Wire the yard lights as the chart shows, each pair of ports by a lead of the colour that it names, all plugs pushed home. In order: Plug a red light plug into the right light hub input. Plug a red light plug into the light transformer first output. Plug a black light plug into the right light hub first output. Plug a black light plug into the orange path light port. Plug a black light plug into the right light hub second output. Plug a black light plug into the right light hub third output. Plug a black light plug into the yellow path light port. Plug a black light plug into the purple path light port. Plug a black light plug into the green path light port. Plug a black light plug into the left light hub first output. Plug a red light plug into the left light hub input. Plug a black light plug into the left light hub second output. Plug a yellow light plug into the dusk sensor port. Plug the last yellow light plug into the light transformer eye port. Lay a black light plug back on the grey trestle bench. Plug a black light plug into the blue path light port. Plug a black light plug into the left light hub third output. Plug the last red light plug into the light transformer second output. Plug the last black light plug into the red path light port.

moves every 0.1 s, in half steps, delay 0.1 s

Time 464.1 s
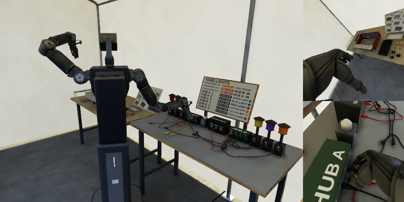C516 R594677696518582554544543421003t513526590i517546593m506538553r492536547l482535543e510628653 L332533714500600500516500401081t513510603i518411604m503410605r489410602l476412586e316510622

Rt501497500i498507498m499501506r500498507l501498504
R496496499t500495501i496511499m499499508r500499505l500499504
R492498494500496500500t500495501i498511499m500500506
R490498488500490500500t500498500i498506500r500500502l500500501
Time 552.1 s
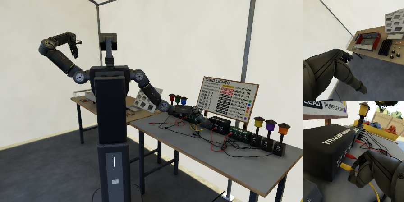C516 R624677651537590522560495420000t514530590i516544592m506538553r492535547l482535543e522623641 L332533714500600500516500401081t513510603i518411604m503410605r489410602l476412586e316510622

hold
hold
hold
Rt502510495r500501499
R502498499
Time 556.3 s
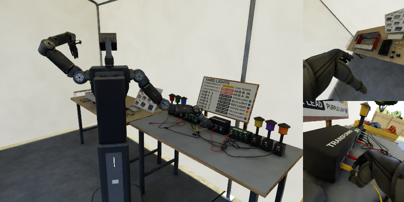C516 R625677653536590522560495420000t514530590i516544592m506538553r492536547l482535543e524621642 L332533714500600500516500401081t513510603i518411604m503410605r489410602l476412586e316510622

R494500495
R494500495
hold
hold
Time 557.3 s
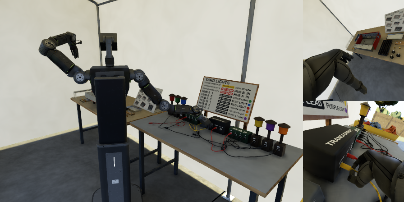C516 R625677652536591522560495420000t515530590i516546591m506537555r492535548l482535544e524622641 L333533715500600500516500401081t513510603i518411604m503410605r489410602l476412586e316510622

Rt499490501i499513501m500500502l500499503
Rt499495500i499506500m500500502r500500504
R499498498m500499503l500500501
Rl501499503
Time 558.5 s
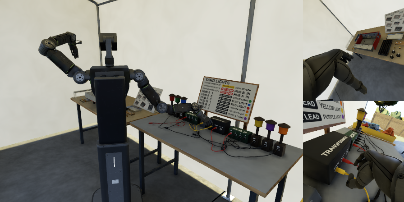C516 R622669650536591522560495420015t514520591i514559591m505536562r492534556l482533550e519625639 L332533714500600500516500401081t513510603i518411604m503410605r489410602l476412586e316510622

R499500498
hold
R497498497500498500500
R494496494500494500500
R491494490502488499500
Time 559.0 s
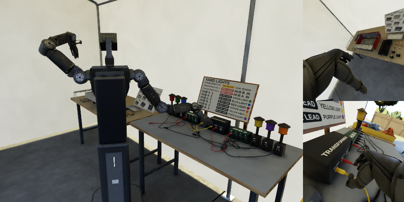C516 R622669650536591522560495420015t514520591i514559591m505536562r492534556l482533550e519625639 L332533714500600500516500401081t513510603i518411604m503410605r489410602l476412586e316510622

R487490485502480499500
R484488482504474501500
R477488480504468501500
R476486476506464500500
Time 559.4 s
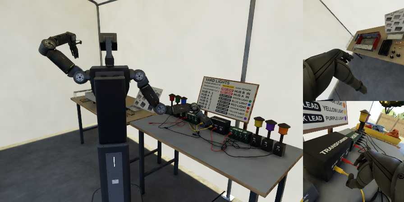C516 R620668649534590526568496427015t514520591i514559591m505536562r492534556l482533550e516627635 L332533715500600500516500401081t513510603i518411604m503410605r489410602l476412586e316510622

R475486474506462500500
R477488474504460501500
R476492476504460501500
R476494476504460501500
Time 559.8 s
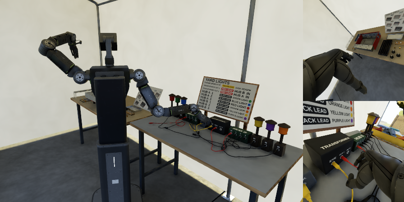C516 R616666645526590535582498443015t514520591i514559591m505536562r492534556l482533550e512629624 L332533714500600500516500401081t513510603i518411604m503410605r489410602l476412586e316510622

R476494476504460501500
R478494476504460499500
R478498476504460499500
R478500476504462501500
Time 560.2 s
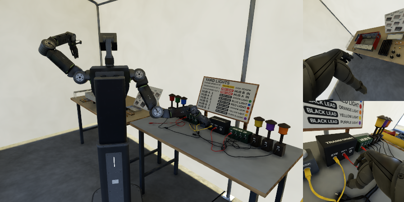C516 R611665642517589542594499465015t514520591i514559591m505536562r492534556l482533550e509627612 L332533714500600500516500401081t513510603i518411604m503410605r489410602l476412586e316510622

R476502476504462501500
R476500476504462501500
R476500476504460501500
R478502476504460501500
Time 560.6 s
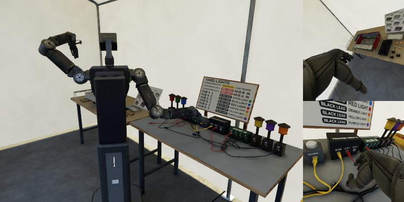C516 R606665637505588547600499490015t514520591i514559591m505536562r492534556l482533550e509621599 L332533714500600500516500401081t513510603i518411604m503410605r489410602l476412586e316510622

R480506475504460501500
R482508476504460501500
R483508478503462501500
R481508479503462501500
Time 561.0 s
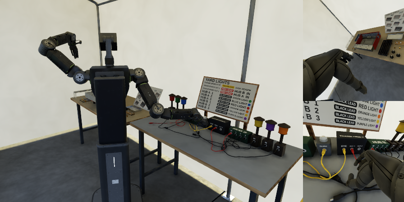C516 R603666634495587549599500511015t514520591i514559591m505536562r492534556l482533550e510618595 L332533714500600500516500401081t513510603i518411604m503410605r489410602l476412586e316510622

R481508479503462501500
R481510479503460501500
R481510481503460501500
R481512481503460501500
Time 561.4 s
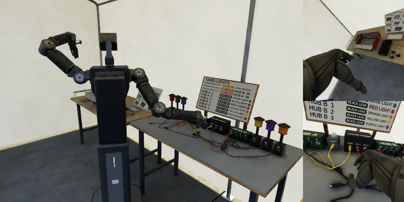C516 R599667630483586548594500534015t514520591i514559591m505536562r492534556l482533550e514615594 L332533714500600500516500401081t513510603i518411604m503410605r489410602l476412586e316510622

R483512480503460501500
R483514480503464501500
R484512484503468501500
R488510487502474499500
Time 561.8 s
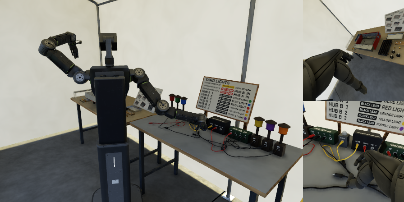C516 R596669626471585544583500555015t514520591i514559591m505536562r492534556l482533550e520612597 L332533714500600500516500401081t513510603i518411604m503410605r489410602l476412586e316510622

R491508490500480500500
R494504494500486500500
hold
hold
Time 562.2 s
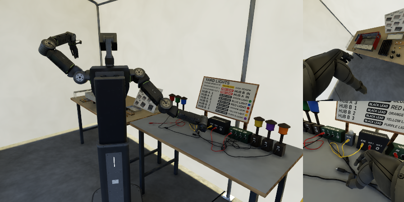C516 R594671624465585540575499566015t514520591i514559591m505536562r492534556l482533550e526609600 L332533714500600500516500401081t513510603i518411604m503410605r489410602l476412586e316510622

hold
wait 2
R497504499 L498504501
R497516499e502514499 L498516501e500516500
R500528500e502526499 L499528498e500528500
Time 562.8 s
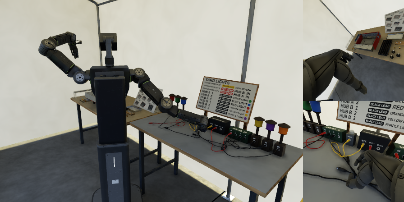C516 R594671624465585540574499567015t514520591i514559591m505536562r492534556l482533550e526609600 L332533714500600500516500401081t513510603i518411604m503410605r489410602l476412586e316510622

R500530500e501532497 L499532498e502534499
R500520500e499524498 L499520498e502524499
hold
hold
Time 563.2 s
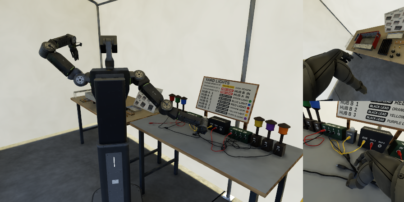C516 R594676624465585540574499567015t514520591i514559591m505536562r492534556l482533550e526614600 L332537714500600500516500401081t513510603i518411604m503410605r489410602l476412586e316514622

hold
R497500505500498500500
R497502511497498499500
R496502522497496499500
R494504527497494497500
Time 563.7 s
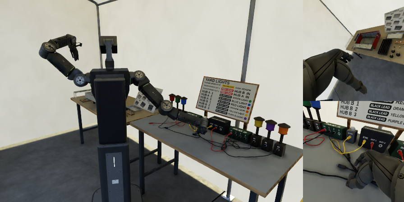C516 R593676625465585539574499567015t514520591i514559591m505536562r492534556l482533550e526614600 L332537714500600500516500401081t513510603i518411604m503410605r489410602l476412586e316515622

R492508534496492495500 L498500501
R491514538494490495500
R489522539494492495500
R492528534497494497500
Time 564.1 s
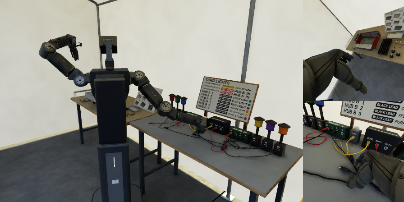C516 R592679631465587535570500571015t514520591i514559591m505536562r492534556l482533550e524617601 L332537714500600500516500401081t513510603i518411604m503410605r489410602l476412586e316515622

R491532524
R491532518
R494528508
R495520504
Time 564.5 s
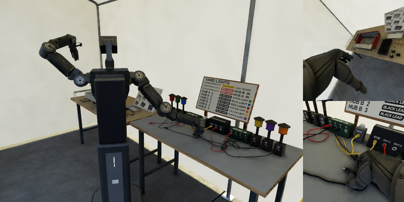C516 R591684635465588534569499572015t514520591i514559591m505536562r492534556l482533550e524619605 L332538714500600500516500401081t513510603i518411604m503410605r489410602l476412586e316515622

hold
R497504499
hold
hold
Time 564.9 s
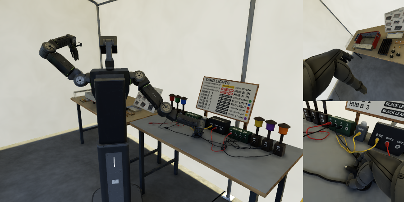C516 R590686636466588534569499572015t514520591i514559591m505536562r492534556l482533550e524619605 L332537714500600500516500401081t513510603i518411604m503410605r489410602l476412586e316515622

hold
Rr500499500
R500500500
R500502500
hold
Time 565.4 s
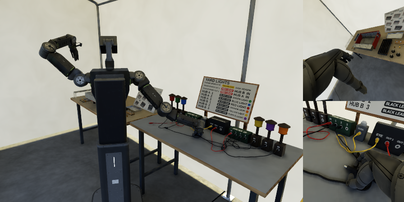C516 R590686636466588534569499572015t514520591i514559591m505536562r492534556l482533550e524619606 L332538714500600500516500401081t513510603i518411604m503410605r489410602l476412586e316515622

R499502498
R499502498
Rt501505500i501495500
hold
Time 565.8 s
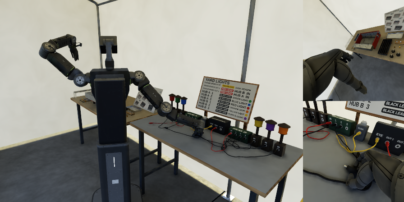C516 R590687636466588534569499572015t514520591i514559591m505536562r492533556l483533550e525619606 L332538714500600500516500401081t513510603i518411604m503410605r489410602l476412586e316515622

Ri501495500
Ri500495500
Ri500495500
Rt500502499i500495500
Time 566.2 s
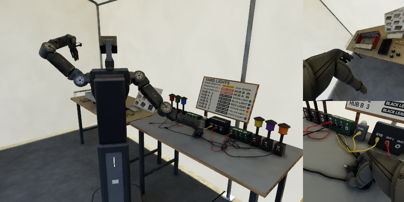C516 R590687636466588533569499572008t515524591i515553591m505536562r492533556l483533550e525619606 L332538714500600500516500401081t513510603i518411604m503410605r489410602l476412586e316515622

Rt500503499i501495500
Rt500504500i501495500
Rt500500499i500499500
Rt500504498i500496497m500500499r500501499
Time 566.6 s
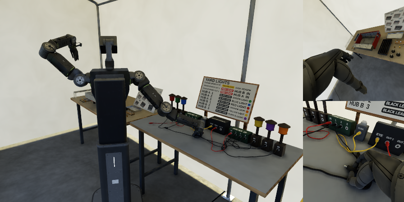C516 R590687636466588533569499572004t515526591i516548592m505536562r492533556l483533550e525619606 L332538714500600500516500401081t513510603i518411604m503410605r489410602l476412586e316515622

Rt500507497i501493496m500500497r500500497l500500498
Rt500508497
Rm500500497r500500497l500500498
Ri501493497m500500497l500500498
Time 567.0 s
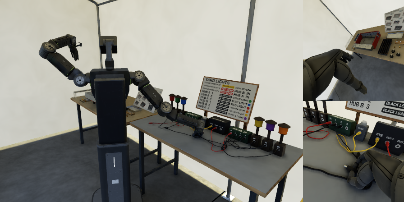C516 R590687636466588533569499572003t515526590i515547591m505537560r492534554l482533548e525619606 L332538714500600500516500401081t513510603i518411604m503410605r489410602l476412586e316515622

R500502500r500500498
Rm500500497r500500498l500500498
hold
R497500499t501508497m500500498r500500498l500501498
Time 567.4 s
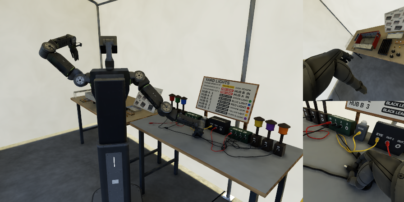C516 R590687636466588533569499572003t515527590i515547592m505537556r492534551l482533546e525619606 L332538714500600500516500401081t513510603i518411604m503410605r489410602l476412586e316515622

Rm500500498r500500498
hold
R500502500m500501498r500501498l500501498
hold
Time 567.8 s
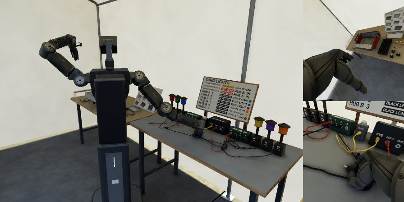C516 R590687636466588533569499572003t515527590i515547592m505537554r492534549l482534544e525619606 L332538714500600500516500401081t513510603i518411604m503410605r489410602l476412586e316515622

hold
hold
Rr500501499
hold
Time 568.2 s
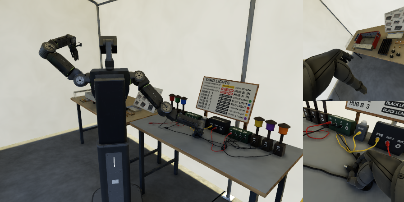C516 R590687636466588533569499572003t515527590i515547592m505538553r492535548l482535543e525619606 L332538714500600500516500401081t513510603i518411604m503410605r489410602l476412586e316515622

hold
hold
hold
hold
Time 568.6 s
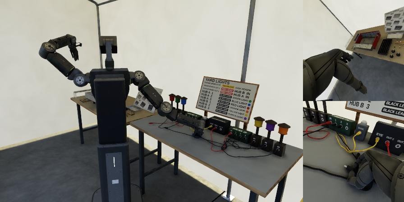C516 R590687636466588533569499572003t515527590i515547592m505538553r492536547l482535543e525619606 L332538714500600500516500401081t513510603i518411604m503410605r489410602l476412586e316515622

hold
hold
hold
hold
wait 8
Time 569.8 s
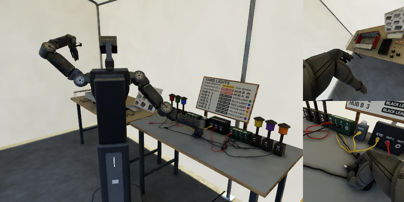C516 R590687636466588533569499572003t515527590i515547592m505538553r492536547l482535543e525619606 L332538714500600500516500401081t513510603i518411604m503410605r489410602l476412586e316515622

hold
hold
hold
hold
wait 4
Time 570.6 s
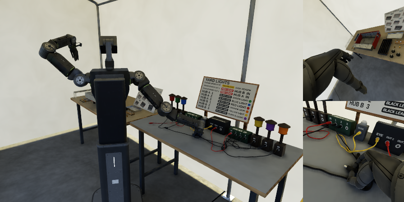C516 R590687636466588533569499572003t515527590i515547592m505538553r492536547l482535543e525619606 L332538714500600500516500401081t513510603i518411604m503410605r489410602l476412586e316515622

hold
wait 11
R499498498 L500498500
R499488498e500488500 L500486500e500486500
R500470500e500470500 L499470498e500470500
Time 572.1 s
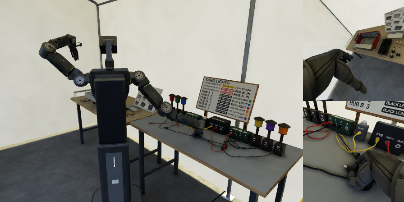C516 R590686636466588533569500572003t515527590i515547592m505538553r492536547l482535543e525619606 L332537714500600500516500401081t513510603i518411604m503410605r489410602l476412586e316514622

R500452500e497456499 L499452498e500454500
R498444501e496450495 L499444498e500448500
R497444499e497448497 L497446499e500448500
R497456499e504450505 L497458499e497454499
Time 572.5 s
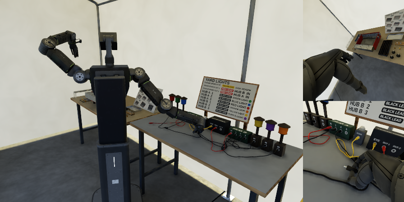C516 R590679636466588533569499572003t515527590i515547592m505538553r492536547l482535543e525613606 L332529714500600500516500401081t513510603i518411604m503410605r489410602l476412586e316508622

hold
R500490500
L500498500
hold
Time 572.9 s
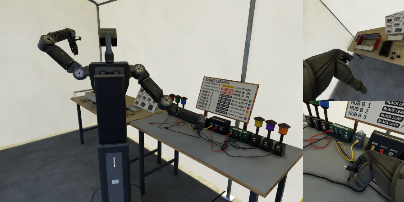C516 R590675636465588534569499572003t515527590i515547592m505538553r492536547l482535543e525606606 L332525714500600500516500401081t513510603i518411604m503410605r489410602l476412586e315502622

hold
hold
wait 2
R495498506
R491496511
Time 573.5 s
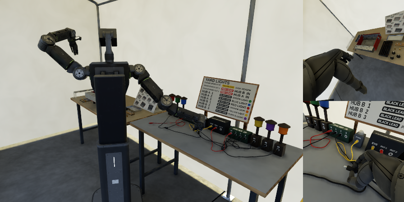C516 R590674636466588534569499572003t515527590i515547592m505538553r492536547l482535543e525607606 L332525714500600500516500401081t513510603i518411604m503410605r489410602l476412586e316502622

R483496518
R478494524
R473492534499502498500
R469490541
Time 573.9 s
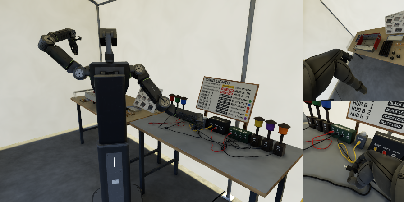C516 R587674640466588533569500572003t515527590i515547592m505538553r492536547l482535543e520610603 L332525714500600500516500401081t513510603i518411604m503410605r489410602l476412586e316502622

R466490544500504500500
R465492542
R465494542503504501500
R465494542502504499500
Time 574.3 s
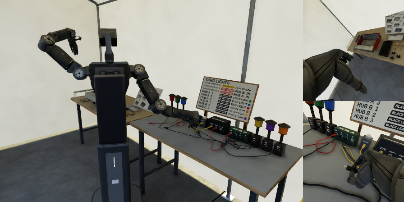C516 R581672647467588533571500571003t515527590i515547592m505538553r492536547l482535543e512613601 L332525714500600500516500401081t513510603i518411604m503410605r489410602l476412586e316502622

R465494542502504499500
R465494542500504500500
R463496541
R459496542503504501500
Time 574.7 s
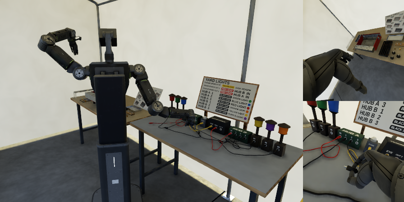C516 R576672654468588534572500569003t515527590i515547592m505538553r492536547l482535543e508615600 L332525714500600500516500401081t513510603i518411604m503410605r489410602l476412586e316502622

R459496544503504501500
R459498544503504501500
R461498544500504500500
R461498544500504500500
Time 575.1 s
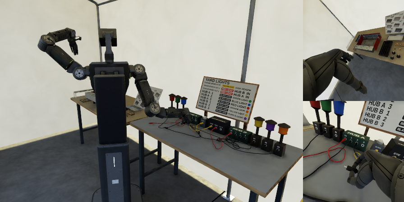C516 R568671663468588536574499567003t514527590i515547592m505538553r492536547l482535543e501618600 L332525714500600500516500401081t513510603i518411604m503410605r489410602l476412586e316502622

R465496541500504500500
R471496534
R479498526502504499500
R485500519
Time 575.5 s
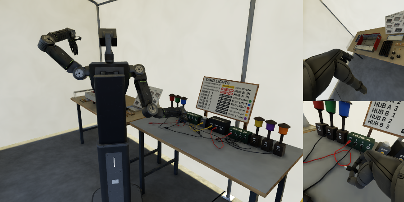C516 R563671669469588536575499566003t514527590i515547592m505538553r492536547l482535543e498620601 L332525714500600500516500401081t513510603i518411604m503410605r489410602l476412586e316502622

R491500511
hold
hold
hold
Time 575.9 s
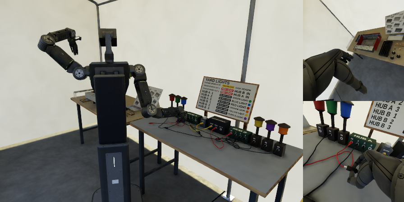C516 R562671671470588537576499565003t514527590i515547592m505538553r492536547l482535543e496621601 L332525714500600500516500401081t513510603i518411604m503410605r489410602l476412586e316502622

hold
hold
R500500500
hold
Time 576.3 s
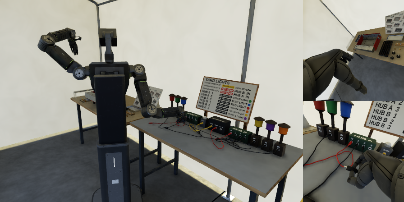C516 R562671671470588537576499565003t514527590i515547592m505538553r492536547l482535543e496621601 L332525714500600500516500401081t513510603i518411604m503410605r489410602l476412586e316502622

hold
hold
hold
hold
